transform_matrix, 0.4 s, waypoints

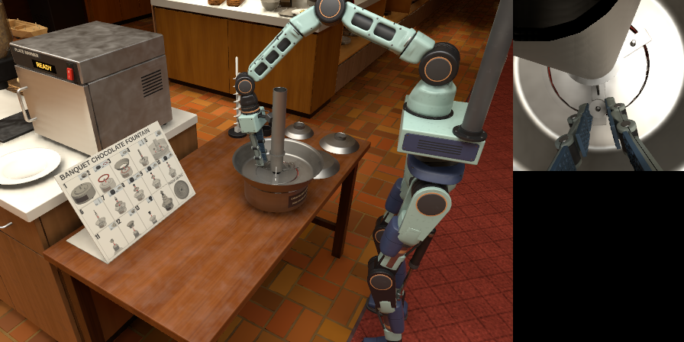R 546 87 141, -23 2 -97, 6 100 0, 23. Base. Camera 151 1313 923, 27 -80 -54, -95 -33 1
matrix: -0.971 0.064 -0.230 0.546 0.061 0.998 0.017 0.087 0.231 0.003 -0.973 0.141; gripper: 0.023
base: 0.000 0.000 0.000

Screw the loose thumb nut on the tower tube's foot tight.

matrix: -0.822 0.536 -0.191 0.545 0.521 0.844 0.127 0.085 0.229 0.004 -0.973 0.141; gripper: 0.016
